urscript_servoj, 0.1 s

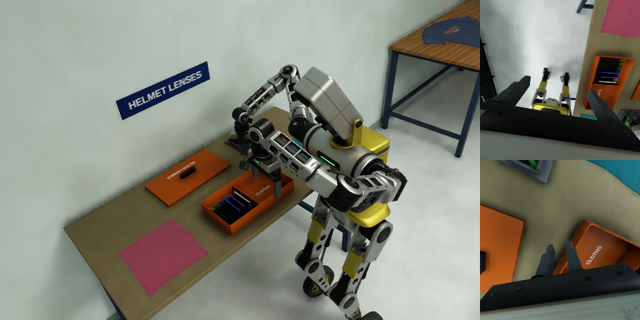R joints 51 130 -71 126 -77 66 -48, 184 -491 131, 1 0 -100, -72 69 0, 22. L joints 118 12 -75 75 -66 115 -107, 403 23 400, 0 0 -100, 0 -100 0, 110. Torso joints 432. Base. Camera 894 805 1215, -37 -71 -61, -84 53 -11
servoj([0.8953, 2.2611, -1.2415, 2.2018, -1.3439, 1.1539, -0.8397]) # right
rq_move(204) # right
servoj([2.0589, 0.2009, -1.3112, 1.3105, -1.1585, 2.0088, -1.8730]) # left
rq_move(0) # left
set_torso([0.432])
set_base([0.000, 0.000, 0.0000])

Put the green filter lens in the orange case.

servoj([0.9145, 2.3678, -1.3477, 2.1223, -1.2957, 1.1255, -0.8829]) # right
set_base([0.000, 0.000, -0.0001])
